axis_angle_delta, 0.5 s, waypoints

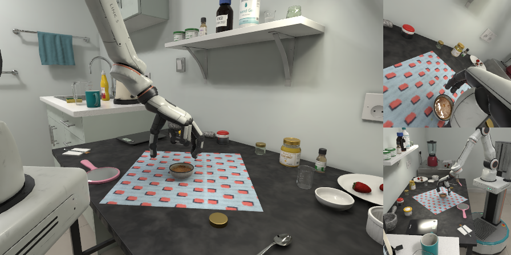R 515 -212 82, 1 3 -100, 20 -98 -2, 113, tips 21 -1 177, 33 133 178, 9 133 178, -14 57 94, -30 56 84. Camera -159 -312 320, 97 6 -22, 6 -100 0

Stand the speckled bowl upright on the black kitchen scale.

position: -1.1 -2.6 -0.1; rotation: -0.45 0.11 -0.89 3.7; gripper: 11.2; thumb: 0.0 0.1 0.0; index: 0.0 -0.1 0.0; middle: 0.0 -0.1 0.0; ring: 0.0 0.0 -0.1; little: 0.0 0.0 0.0
